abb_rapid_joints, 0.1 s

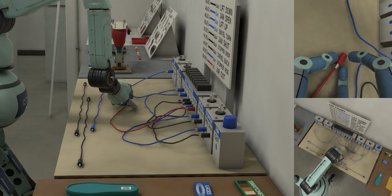R joints 15 52 118 -77 -57 63, 458 77 800, 41 72 -56, 89 -18 42, 22, tips 0 -18 146, 17 9 146, -16 10 147. Torso joints 280. Base. Camera 401 -1763 1344, 7 96 -28, 100 -6 2
MoveAbsJ [14.7,52.1,118.2,-76.8,-57.4,63.2], vmax, fine, tool0;
g_MoveTo 21.7;
Set_thumb [0.0,-18.4,146.3];
Set_index [16.8,9.4,146.5];
Set_middle [-16.3,9.7,146.8];
Set_torso [280.0];
Set_base [0.0,0.0,0.0];

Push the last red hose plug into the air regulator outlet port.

MoveAbsJ [14.6,52.4,118.0,-76.8,-57.4,63.1], vmax, fine, tool0;
g_MoveTo 17.3;
Set_thumb [0.0,-15.9,145.3];
Set_index [12.8,7.4,144.4];
Set_middle [-12.3,6.7,144.8];
Set_base [-0.2,0.0,0.0];
